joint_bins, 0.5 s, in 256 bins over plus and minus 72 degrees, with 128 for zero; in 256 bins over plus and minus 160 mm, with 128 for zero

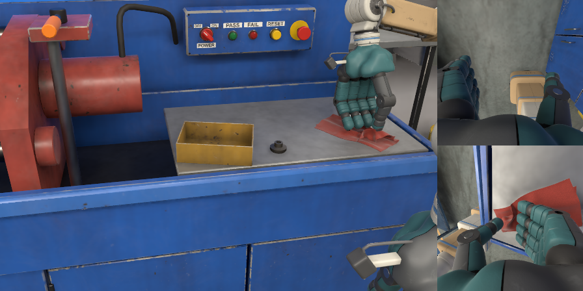R joints 6 43 102 -116 102 -82, 404 -360 54, -4 33 -94, 11 -94 -33, 30, tips 0 -29 180, 43 26 183, 14 26 183, -14 26 183, -43 26 183. L joints 50 12 49 14 -97 96, 659 242 47, 0 0 -100, 0 -100 0, 156, tips 0 97 180, 43 -93 183, 14 -93 183, -14 -93 183, -43 -93 183. Torso joints 561. Camera 968 536 495, -18 -87 -46, -98 20 1

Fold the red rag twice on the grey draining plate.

125 113 149 84 146 150 49 128 128 128 128 128 128 128 128 128 128 128 128 128 128 128 128 128 128 128 128 128 255 128 128 128 128 128 128 128 128 128 128 128 128 128 128 128 128
